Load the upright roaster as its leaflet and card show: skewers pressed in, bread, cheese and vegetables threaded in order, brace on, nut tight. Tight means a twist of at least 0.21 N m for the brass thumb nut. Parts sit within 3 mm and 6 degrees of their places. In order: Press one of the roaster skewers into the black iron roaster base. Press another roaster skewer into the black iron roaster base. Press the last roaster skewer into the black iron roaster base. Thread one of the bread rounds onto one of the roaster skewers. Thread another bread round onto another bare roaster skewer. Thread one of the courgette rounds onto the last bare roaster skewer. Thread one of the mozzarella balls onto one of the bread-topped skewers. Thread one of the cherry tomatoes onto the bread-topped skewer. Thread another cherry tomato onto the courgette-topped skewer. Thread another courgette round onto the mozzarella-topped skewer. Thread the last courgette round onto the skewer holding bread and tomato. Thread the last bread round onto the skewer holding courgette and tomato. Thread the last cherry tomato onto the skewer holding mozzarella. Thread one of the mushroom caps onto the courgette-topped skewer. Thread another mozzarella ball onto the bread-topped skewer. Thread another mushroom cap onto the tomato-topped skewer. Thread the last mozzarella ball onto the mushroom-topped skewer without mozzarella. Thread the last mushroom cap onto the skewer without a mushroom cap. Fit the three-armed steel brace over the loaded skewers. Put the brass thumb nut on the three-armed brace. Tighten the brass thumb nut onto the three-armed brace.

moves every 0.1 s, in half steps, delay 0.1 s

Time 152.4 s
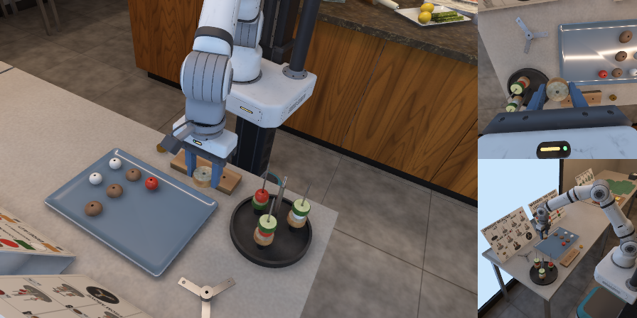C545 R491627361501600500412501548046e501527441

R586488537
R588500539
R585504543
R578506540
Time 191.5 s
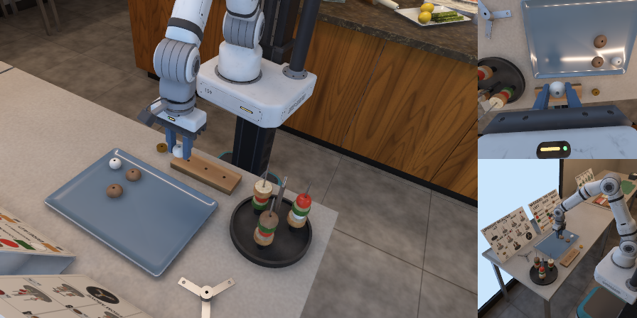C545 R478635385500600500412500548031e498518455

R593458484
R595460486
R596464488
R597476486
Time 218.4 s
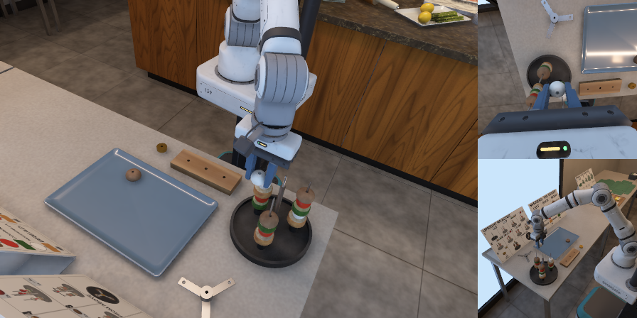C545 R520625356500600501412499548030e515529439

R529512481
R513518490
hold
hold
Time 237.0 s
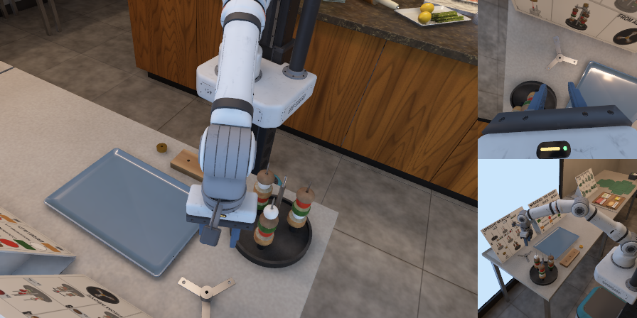C545 R498643328500600501400500506043e504556416

R484582464498484500500
R489584472498488500500
R494586483498492500500
R497582494
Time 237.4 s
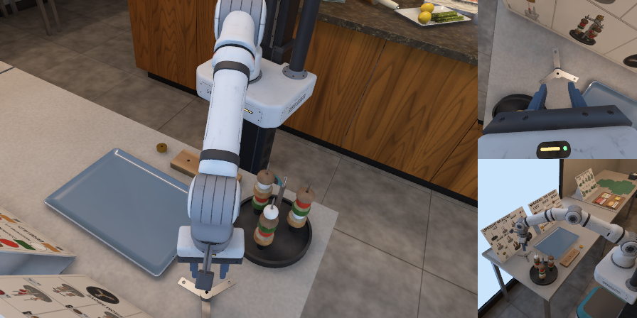C545 R495661322500600501400500496043e502570409

R494574497
R496562501
R500550500
R502534500
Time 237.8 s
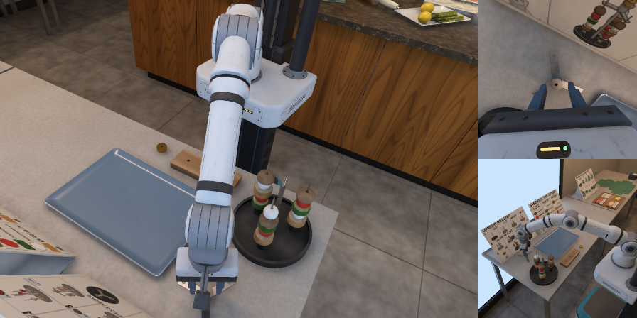C545 R494673321501600501400501496043e502576407

R504522501
R502510500
hold
hold
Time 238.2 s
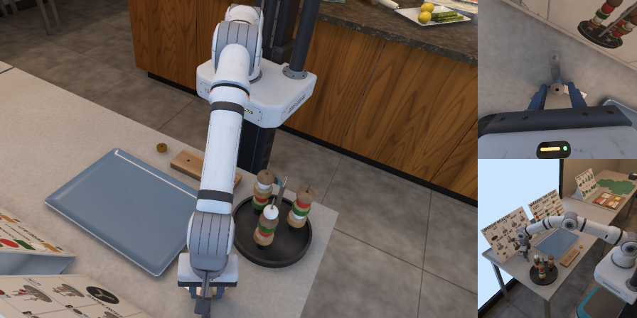C545 R495677321500600500400500496043e502580406

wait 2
R500502500500500500494
R500504500
R500504500
hold
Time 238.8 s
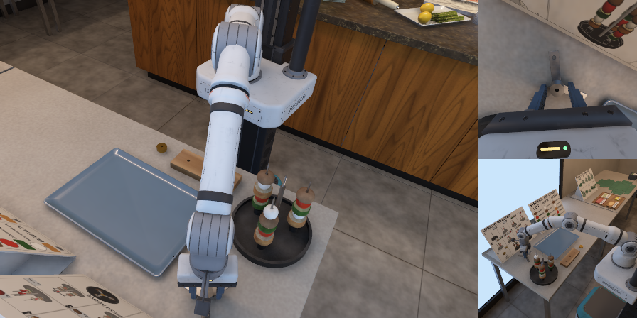C545 R495678321500600500400500496037e502580405

R500500500500500500494
hold
R500500500500500500494
hold
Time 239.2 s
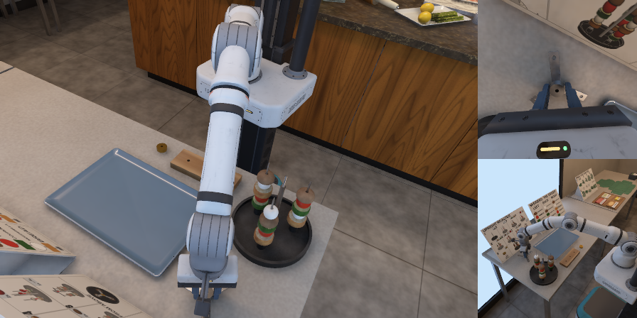C545 R495678321500600500400500496027e502580405

R500498500500500500494
hold
R500498500500500500494
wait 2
R500492500
R498484500
R498472502
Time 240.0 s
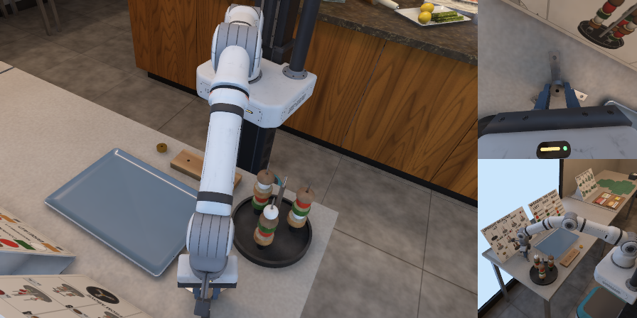C545 R495678321500600500400500496027e502580405

R499462504
R502450502
R504440502
R502428502
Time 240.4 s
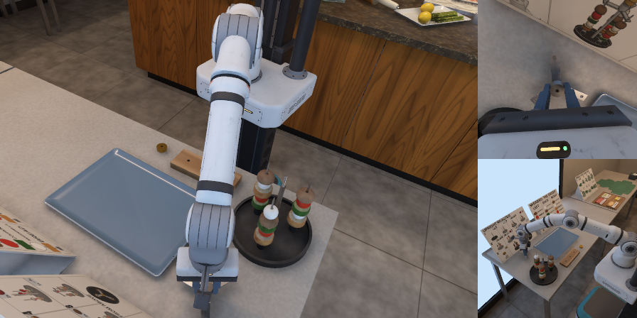C545 R495671321500600500400500496027e502575407

R501420504500502500500
R505416507500506500500
R513416512502508500500
R520418519502510500500
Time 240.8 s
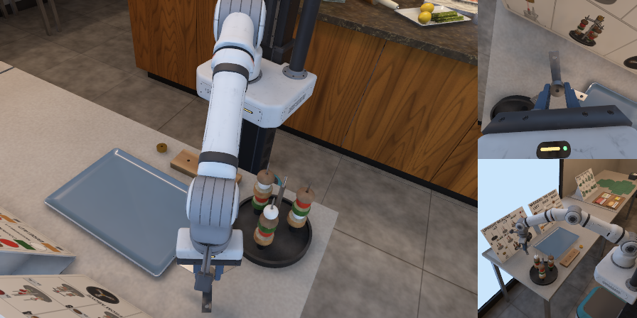C545 R495653322500600500400500499027e503564411

R524420521500512500500
R523420523500514500500
R523420527500516500500
R524424531500518500500
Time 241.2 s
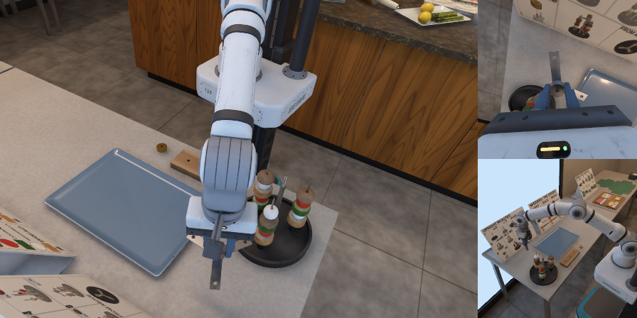C545 R500637327500600500400500508027e505552418

R530428534500518500500
R537444541500518500500
R542462550502518500500
R547480558502518500500
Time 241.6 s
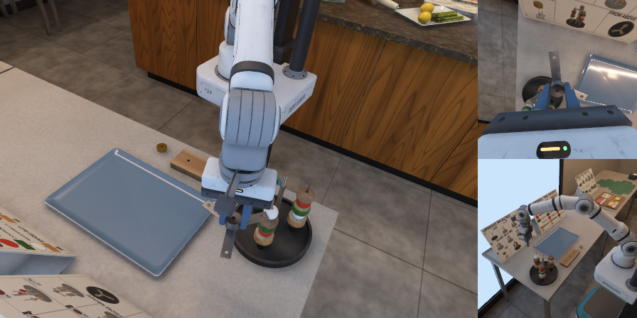C545 R506624335500600500402500521027e509541426

R553492561500516500500
R556500564500516498500
R558500564500516498500
R556500564500516500500
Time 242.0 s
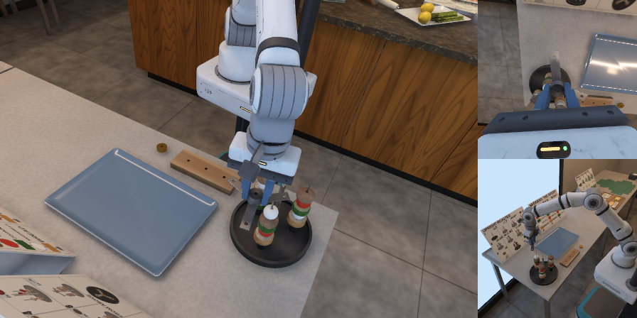C545 R517623348501600500405500532027e514531436

R556498564500516500500
R553496559502514500500
R546496550502512500500
R535502539500508500500
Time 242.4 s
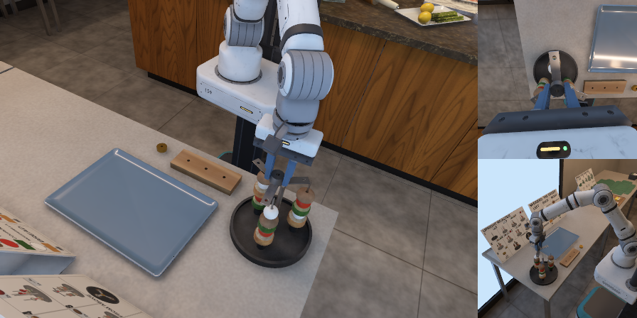C545 R528623360500600500409500542027e518525445

R525506527500506498500
R514510516
R505512507500502500500
R502508502500502500500
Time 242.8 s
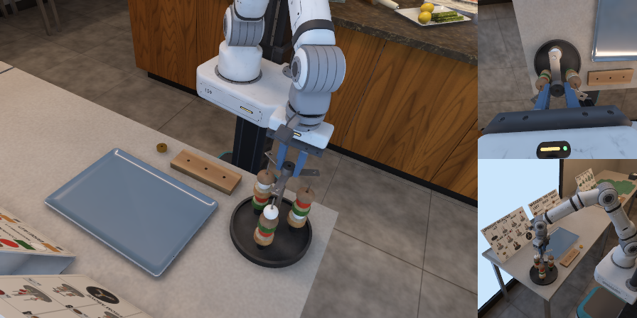C545 R533624365501600500411501546027e519523447

R500502502
hold
hold
hold
